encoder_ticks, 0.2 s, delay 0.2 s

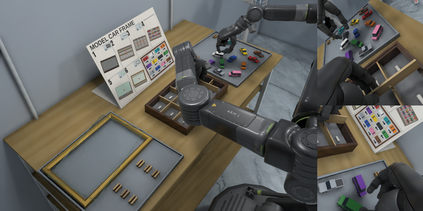R joints 69 85 -73 99 95 -47 -15, 461 -436 94, 0 0 -100, 90 43 0, 15, tips 15 25 124, 16 68 125, 6 44 74, -10 40 66, -22 39 59. L joints 83 -8 -86 51 104 -61 -48, 482 -196 71, -1 1 -100, 17 99 1, 1, tips 16 -39 125, 24 -55 125, 7 -55 126, -10 -41 62, -21 -40 56. Torso joints 265. Base. Camera 129 701 868, 38 -60 -71, -85 -52 -1
2833,3011,1221,3179,3132,1514,1881,15,15,25,124,16,68,125,6,44,74,-10,40,66,-22,39,59,2989,1953,1073,2631,3236,1352,1505,1,16,-39,125,24,-55,125,7,-55,126,-10,-41,62,-21,-40,56,265,0,0,2048

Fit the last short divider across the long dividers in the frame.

2833,3011,1221,3179,3132,1514,1881,15,15,25,124,15,68,125,6,44,74,-10,40,65,-21,39,59,2983,1942,1073,2611,3235,1351,1493,0,16,-44,124,23,-53,125,6,-52,125,-10,-41,62,-21,-40,56,265,0,0,2048
